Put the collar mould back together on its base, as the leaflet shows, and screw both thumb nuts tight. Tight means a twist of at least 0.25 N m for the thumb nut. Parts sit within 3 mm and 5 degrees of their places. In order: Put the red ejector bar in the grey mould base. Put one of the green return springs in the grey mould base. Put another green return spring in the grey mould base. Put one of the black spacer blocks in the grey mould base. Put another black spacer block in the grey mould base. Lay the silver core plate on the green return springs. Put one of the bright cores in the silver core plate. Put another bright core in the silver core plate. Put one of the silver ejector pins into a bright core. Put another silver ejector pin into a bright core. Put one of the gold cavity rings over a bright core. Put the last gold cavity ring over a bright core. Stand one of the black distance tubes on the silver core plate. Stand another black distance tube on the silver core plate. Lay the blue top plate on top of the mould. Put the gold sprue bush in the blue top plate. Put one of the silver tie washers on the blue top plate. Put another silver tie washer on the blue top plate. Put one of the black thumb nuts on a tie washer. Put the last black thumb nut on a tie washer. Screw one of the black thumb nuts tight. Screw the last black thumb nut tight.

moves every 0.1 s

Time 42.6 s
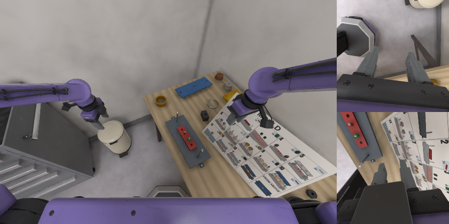C554 R568612326497600504593501536030e576499263 L421633335501600500503500600057e385532275 E500555

R523488499501493499500e428494500
R535482498502489500500e446499500
R547478495502485500500e469501499
R554478492502483501500e488500498
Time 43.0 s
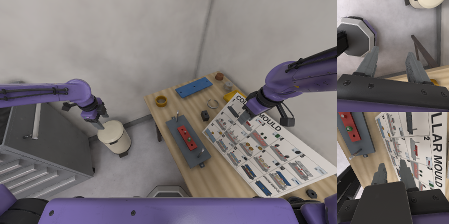C554 R579607325497600505589500546030e557498262 L421633335501600500503500600057e386532275 E500555

R552480490502484501500e501500498
R545484490501486500500e507499499
R541485489500487500500e511499499
R543485487500486500500e515499499
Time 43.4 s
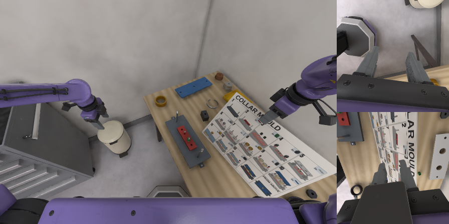C554 R594601322495600507580500561030e558498262 L421633335501600500503500600057e385532275 E500555

R550484484500484500500e521499499
R558485480501482501500e525500499
R563486477501481501500e524502504
R564489474501481501500e522505511
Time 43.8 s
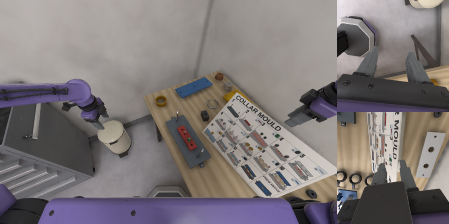C554 R612596316492599507566500575030e566497261 L421633335501600500503500600057e385532275 E500555

R564492472501481500500e521507518
R562498471501480500500e524510522
R561505470500480500500e529514526
R560516470500480501500e534519529
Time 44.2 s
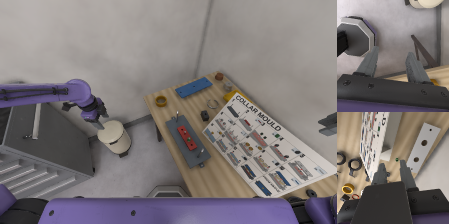C554 R633594307490599506548500588030e574500267 L421633335501600500503500600057e385532275 E500555

R556527471500480501500e538524530
R548540474500480501500e543526524
R538551479500480501500e545526515
R525561486501480501500e545526510
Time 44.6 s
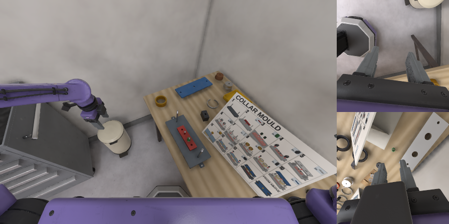C554 R650605298486599503526500597030e587508276 L421633335501600500503500600057e385532275 E500555

R515567491501481501500e543527506
R507570495501481500500e540529505
R502571498500481500500
R499571500500480500500
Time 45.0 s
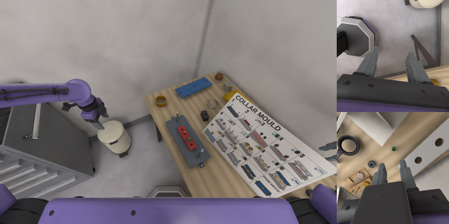C554 R654624296484599501507500600030e601518278 L421633335501600500503500600057e385532275 E500555

R498570500500480501500
R498567500500481501500e535538498
R499560500500484501500e535536490
R499548500501487500500e530530486
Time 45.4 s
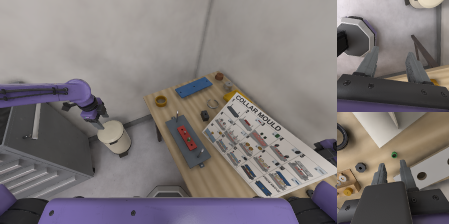C554 R654647295483598497484501599030e613530278 L421633335501600500503500600057e385532275 E500555

R499535501501491500500e523523487
R499520501
hold
hold
